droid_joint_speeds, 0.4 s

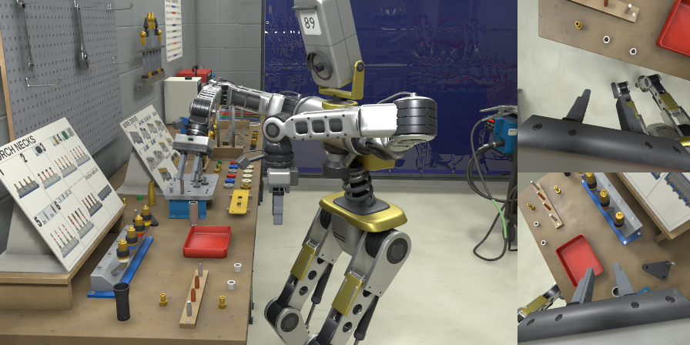R joints 106 59 -102 120 -93 60 22, 453 -165 179, 37 31 -88, 65 -76 0, 34. L joints 126 54 -121 119 -72 80 30, 375 223 182, 0 0 -100, -46 -89 0, 47. Torso joints 378. Base. Camera 940 1171 618, -46 -84 -29, -88 47 1

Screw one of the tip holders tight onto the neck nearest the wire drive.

[0.14, 0.87, -0.02, 0.37, 0.44, 0.26, -1.07, 0.69, 0.00, 0.00, 0.00, 0.00, 0.00, 0.00, 0.00, 0.57, -0.001, 0.000, 0.000, 0.000]
